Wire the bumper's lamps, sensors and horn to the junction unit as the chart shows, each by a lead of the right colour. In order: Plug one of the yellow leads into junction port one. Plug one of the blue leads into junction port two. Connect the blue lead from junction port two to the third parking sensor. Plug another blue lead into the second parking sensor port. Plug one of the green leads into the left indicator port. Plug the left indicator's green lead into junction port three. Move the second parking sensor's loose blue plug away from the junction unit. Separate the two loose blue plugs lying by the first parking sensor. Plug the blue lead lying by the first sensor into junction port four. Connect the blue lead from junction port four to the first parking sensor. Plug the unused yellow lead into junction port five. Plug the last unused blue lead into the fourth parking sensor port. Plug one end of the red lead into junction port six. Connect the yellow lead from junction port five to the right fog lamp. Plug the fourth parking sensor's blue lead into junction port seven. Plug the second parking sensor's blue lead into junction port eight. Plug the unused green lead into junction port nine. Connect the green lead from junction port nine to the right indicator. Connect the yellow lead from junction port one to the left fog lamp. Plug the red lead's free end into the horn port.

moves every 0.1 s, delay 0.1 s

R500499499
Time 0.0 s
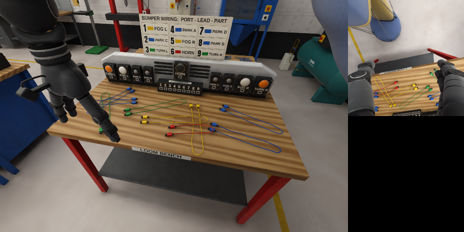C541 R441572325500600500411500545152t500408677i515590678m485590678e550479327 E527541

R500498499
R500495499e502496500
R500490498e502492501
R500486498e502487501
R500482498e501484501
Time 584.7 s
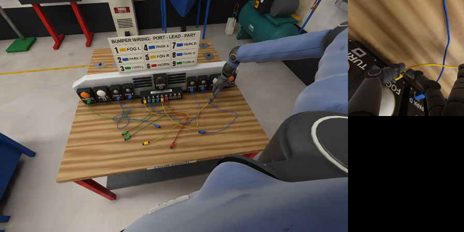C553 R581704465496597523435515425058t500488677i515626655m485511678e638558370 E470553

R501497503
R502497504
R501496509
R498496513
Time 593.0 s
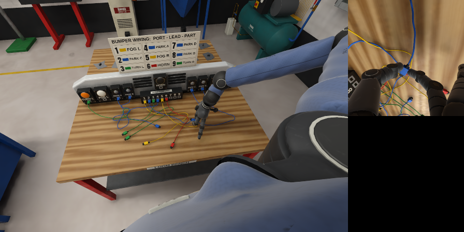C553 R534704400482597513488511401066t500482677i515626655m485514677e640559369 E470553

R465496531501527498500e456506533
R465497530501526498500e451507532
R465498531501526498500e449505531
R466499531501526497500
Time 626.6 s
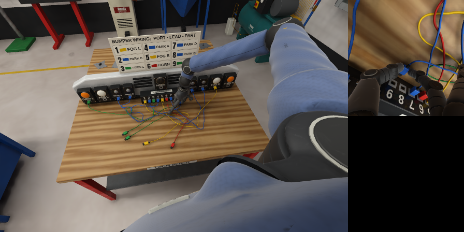C553 R512715444493598518426507433065t500483674i515627655m485515678e601566393 E470553

hold
R500498499
hold
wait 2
Rt500494500m500509500
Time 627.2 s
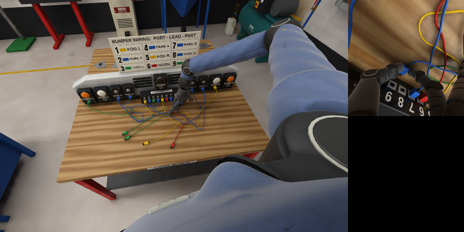C553 R512716444493598518426507433065t500483674i515627655m485515678e600566393 E470553

Rt500490500m500508499
Rt500488500m500508499
R499498498500501500500t500494500m500507499
Rt500502500m500501500
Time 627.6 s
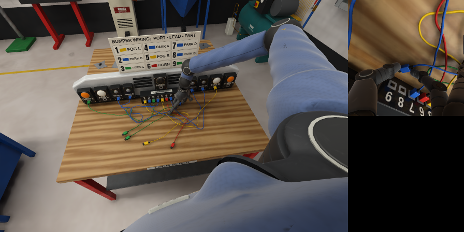C553 R512716444493598518426507433079t500473674i515627655m485523677e600566393 E470553

Rt500505501m500499501
Rm500497501
Rt500503502m500497501
Rt500505501m500494500
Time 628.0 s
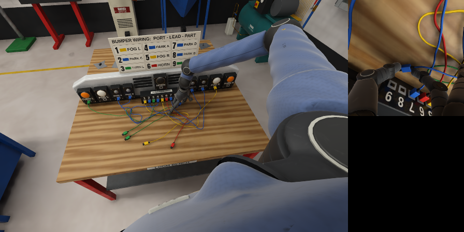C553 R512716444493598518425507434077t500476675i515627655m485524678e600566393 E470553

Rt500507500m500492500
Rt500508499m500490499
Rt500508497m500489497
Rt500507495m500488495
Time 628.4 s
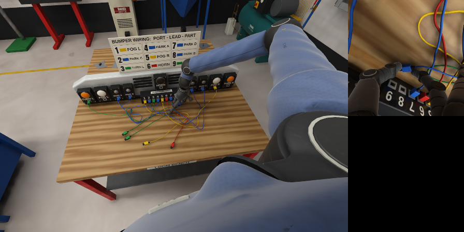C553 R512715444493598518425507434075t500478677i515627655m485524680e600566393 E470553

R499500498500503500500
R498500498500507500500
R498499497500509500500e492502503
R498498497500509500500
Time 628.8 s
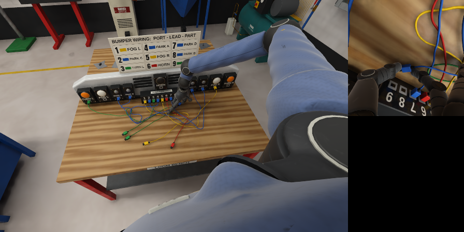C553 R511716444494598518421507439075t500478675i515627655m485523679e599567393 E470553

R498498497501509500500
R498498497501510500500
R498499497500510500500t500497502m500501500
R498499498500509500500t500494504m500504501
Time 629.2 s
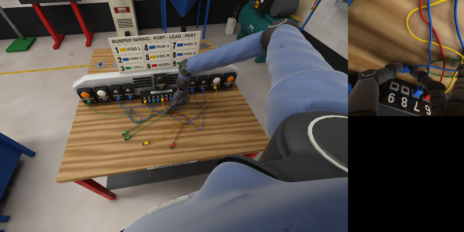C553 R511715443497598520413507451070t500481674i515627655m485520678e598567394 E470553

R498498498500509499500t500492505m500506501
R498498497500509499500
R497498497500509500500t500499500m500501500
R498499497500509500500t500503499m500498500
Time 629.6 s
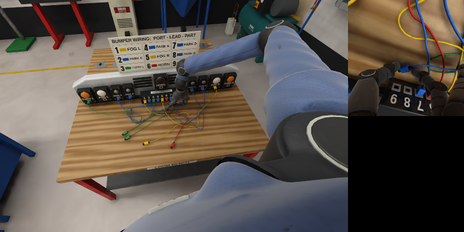C553 R510715443500598520407508463080t500473678i515627655m485525679e596568394 E470553

R498498497501509500500t500503498
R497498497501510500500
R498498498500510500500
R498498498500509499500
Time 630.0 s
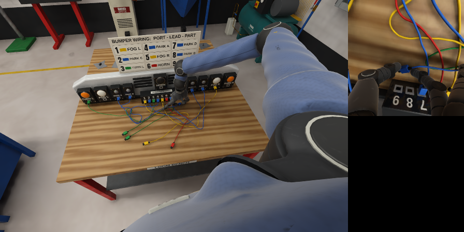C553 R509715442503598520403507477076t500476677i515627655m485523678e594570395 E470553

R498498498500509499500
R497498497500509500500e490502503
R497498498500509500500
R498498498501509500500
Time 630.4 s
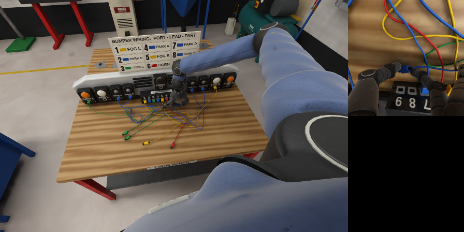C553 R509715441505598519401508489076t500476676i515627655m485522678e592571395 E470553

hold
R499498499500502499500
hold
R499499499
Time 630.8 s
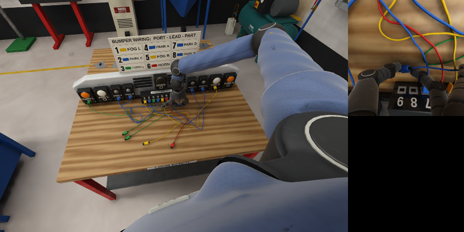C553 R508715441507598520400508496076t500476676i515627655m485522678e590571396 E470553

hold
hold
hold
R500498499499503502500
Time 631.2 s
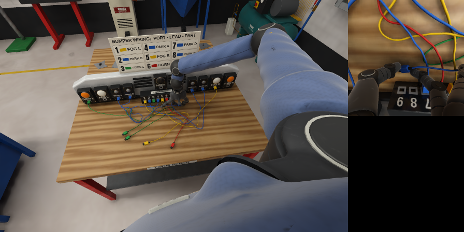C553 R508715441507598519400508496076t500476676i515627655m485522678e590571396 E470553

R500498499497505504500
R500498500497506505500
R499498499497506506500
R499498499497507506500
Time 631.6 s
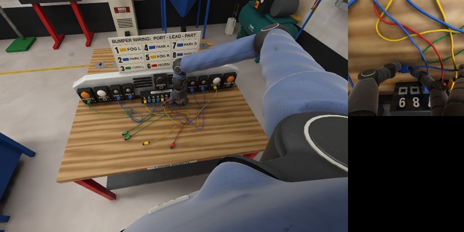C553 R508715441502599516400502502076t500476676i515627655m485522678e593571395 E470553

R500498499497506506500
R500498499497506506500
R500498498497506506500
R500498499497506506500
